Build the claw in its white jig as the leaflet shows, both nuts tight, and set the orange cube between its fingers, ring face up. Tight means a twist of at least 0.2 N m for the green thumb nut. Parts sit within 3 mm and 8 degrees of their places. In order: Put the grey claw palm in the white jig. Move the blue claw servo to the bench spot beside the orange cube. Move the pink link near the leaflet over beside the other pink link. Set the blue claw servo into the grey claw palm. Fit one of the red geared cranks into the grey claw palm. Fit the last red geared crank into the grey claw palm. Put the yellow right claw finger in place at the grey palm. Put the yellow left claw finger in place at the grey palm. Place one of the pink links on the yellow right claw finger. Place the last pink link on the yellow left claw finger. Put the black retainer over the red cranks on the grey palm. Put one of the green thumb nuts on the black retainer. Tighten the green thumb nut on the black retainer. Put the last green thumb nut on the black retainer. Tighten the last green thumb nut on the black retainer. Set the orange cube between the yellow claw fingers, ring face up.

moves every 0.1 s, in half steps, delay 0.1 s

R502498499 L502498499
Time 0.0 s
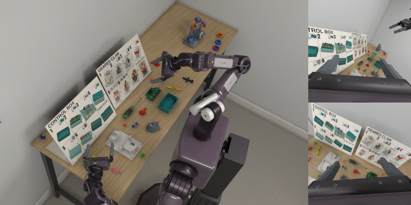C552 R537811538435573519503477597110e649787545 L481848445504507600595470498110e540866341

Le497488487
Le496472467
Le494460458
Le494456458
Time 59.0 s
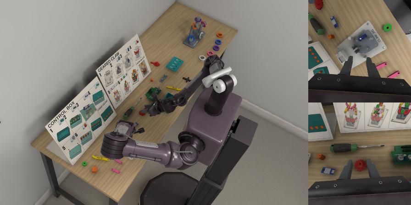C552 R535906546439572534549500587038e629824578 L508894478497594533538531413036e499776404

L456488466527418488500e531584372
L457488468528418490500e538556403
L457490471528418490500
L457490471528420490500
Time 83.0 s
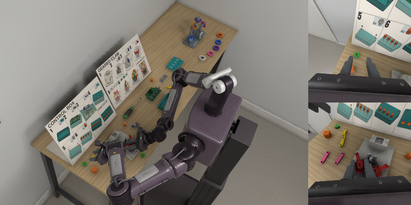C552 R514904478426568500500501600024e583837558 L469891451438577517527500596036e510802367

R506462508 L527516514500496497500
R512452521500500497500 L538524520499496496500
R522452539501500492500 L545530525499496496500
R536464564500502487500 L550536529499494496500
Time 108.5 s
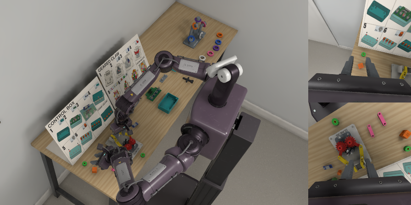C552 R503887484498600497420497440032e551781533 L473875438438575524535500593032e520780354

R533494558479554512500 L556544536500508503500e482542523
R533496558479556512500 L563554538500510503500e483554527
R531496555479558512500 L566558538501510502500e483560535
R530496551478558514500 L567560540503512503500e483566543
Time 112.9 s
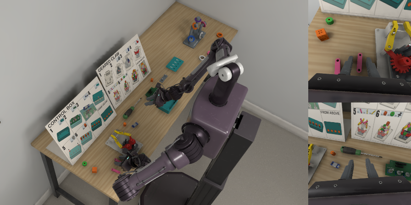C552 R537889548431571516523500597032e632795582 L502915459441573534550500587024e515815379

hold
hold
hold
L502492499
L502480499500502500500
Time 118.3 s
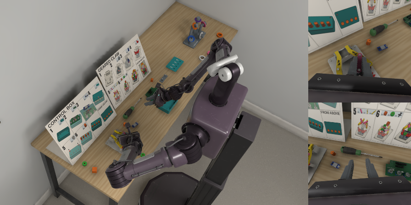C552 R537889548431571516523500597032e632795582 L509901495474571565593500537011e506807389

L502498499
hold
hold
hold
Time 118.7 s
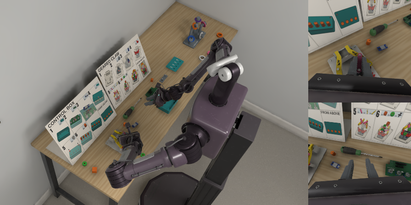C552 R537889548431571516523500597032e632795582 L509901495474571565593500537011e506807389

L502498499500500500524
hold
hold
hold
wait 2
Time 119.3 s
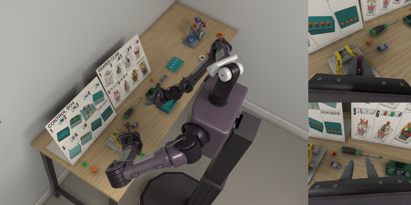C552 R537889548431571516523500597032e632795582 L509901495474572565593500537020e506807389

hold
L500492494501498502500
L502478490501496502500
L508470472500488500500
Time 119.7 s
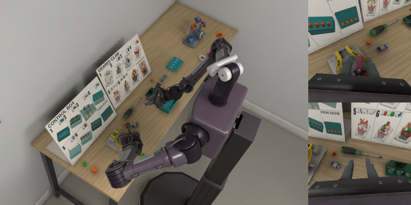C552 R537889548431571516523500597032e632795582 L509901495474571565593500538035e506807389

L516472447499478498500
L525482427499472498500
L527492417500466500500
L520500415500462500500
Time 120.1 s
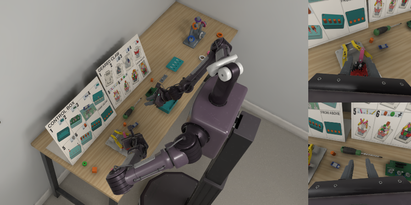C552 R537889548431571516523500597032e632795582 L512895485465572560586500551035e509805380

L510506416500462500500
L497510419500462500500e530520470
L487514422498462501500e527518473
L474520422498462501500
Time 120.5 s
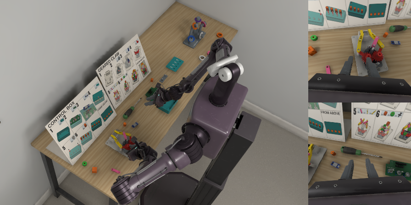C552 R537889548431571516523500597032e632795582 L514896467450572548568499573035e515808372

L463522424500462500500
L459528430500466500500
L462534436499470498500
L470534452499478498500
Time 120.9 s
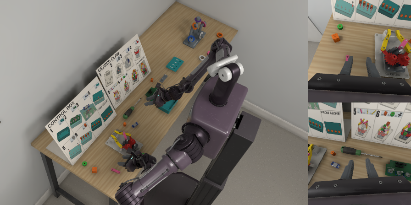C552 R537889548431571516523500597032e631795582 L506901451439573532546499589035e518810368

L484532472498488501500
L495524488
hold
L502500499
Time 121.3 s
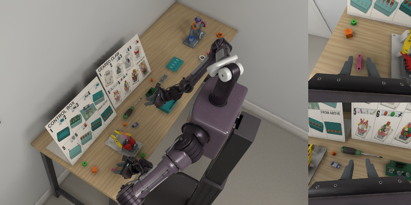C552 R537889548431571516523500597032e631795582 L501909443436573524536500593035e520812368

hold
hold
L498506501502498499500
L494514502
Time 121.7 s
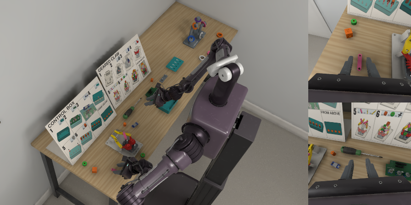C552 R537889548431571516523500597032e632795582 L501909443436573524536500593035e520812368

L493520504500498500500
L496522501
L500518500
L502514499
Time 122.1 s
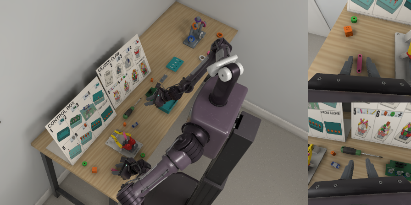C552 R537889548431571516523500597032e632795582 L500913444436573523534500594035e520814369

L502508499
hold
hold
L502498499500500500465
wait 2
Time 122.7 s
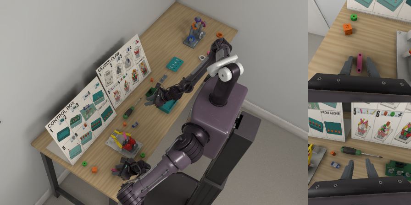C552 R537889548431571516523500597032e632795582 L500915444436573524534500594035e520815370

hold
hold
hold
hold
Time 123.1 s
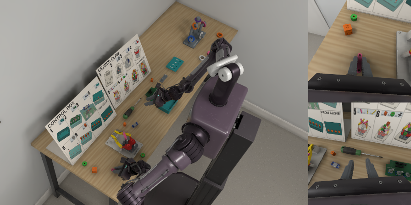C552 R537889548431571516523500597032e632795582 L500915444436573524534500594011e520815370

L502490499
L503474500500498500500
L503462513500492500500
L504458533500486500500
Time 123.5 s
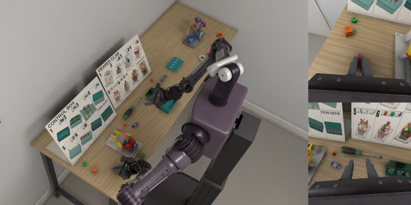C552 R537889548431571516523500597032e632795582 L500910445436573522532500595011e520813369

L504456554500478500500
L504456570500472500500
L506458579500468500500
L505462584498464501500
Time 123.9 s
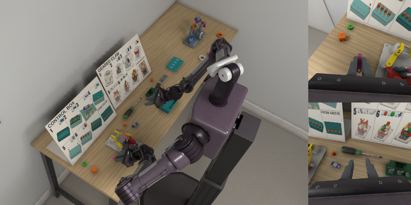C552 R537889548431571516523500597032e632795582 L500902458433574511516499599011e518818377

L507466586500464500500
L507472580500468500500
L508482569500476500500
L505490559501482502500
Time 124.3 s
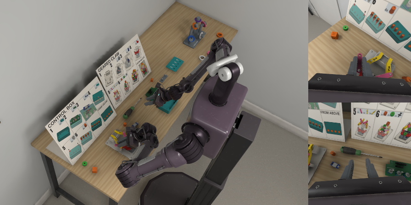C552 R537889548431571516523500597032e632795582 L502895478432573492489500599011e517828403

L504504539500488500500
L503516519500496500500
L501516504
L502508499
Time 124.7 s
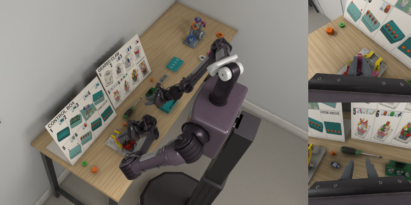C552 R537889548431571516523500597032e632795582 L502897484433573488483500599011e520831409

hold
hold
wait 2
L502500499501498502500
L502502499
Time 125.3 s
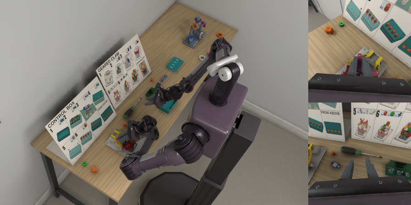C552 R537889548431571516523500597032e632795582 L502898484432573489483500599011e520831410

L502504499
L503504497
L503502497
L500504497
